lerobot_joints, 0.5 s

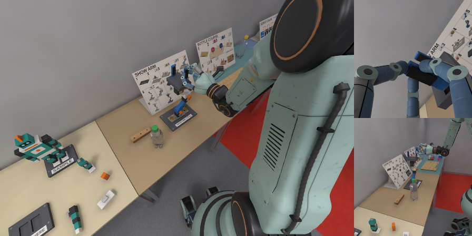R joints 18 17 136 140 75 15, 533 -17 392, 94 35 -2, -2 1 -100, 20, tips 0 -17 145, 17 10 146, -15 9 146. Torso joints 262. Base. Camera 42 188 780, 55 -18 -82, -30 -95 0
{"j1.pos": 18.0, "j2.pos": 16.7, "j3.pos": 135.7, "j4.pos": 140.2, "j5.pos": 75.5, "j6.pos": 15.3, "grip.pos": 14, "thumb_x.pos": 0.0, "thumb_y.pos": -16.8, "thumb_z.pos": 145.0, "index_x.pos": 16.6, "index_y.pos": 9.9, "index_z.pos": 145.7, "middle_x.pos": -15.1, "middle_y.pos": 9.1, "middle_z.pos": 145.9, "t1.pos": 262.1, "forward.pos": 0.0, "left.pos": 0.0, "turn_left.pos": 0.0}

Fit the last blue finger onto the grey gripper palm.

{"j1.pos": 18.1, "j2.pos": 17.7, "j3.pos": 135.5, "j4.pos": 138.9, "j5.pos": 76.2, "j6.pos": 13.7, "grip.pos": 3, "thumb_x.pos": 0.0, "thumb_y.pos": -2.0, "thumb_z.pos": 137.2, "index_x.pos": -8.2, "index_y.pos": -0.6, "index_z.pos": 130.7, "middle_x.pos": 8.9, "middle_y.pos": -2.2, "middle_z.pos": 130.9, "t1.pos": 262.1, "forward.pos": 0.0, "left.pos": -0.1, "turn_left.pos": 0.0}
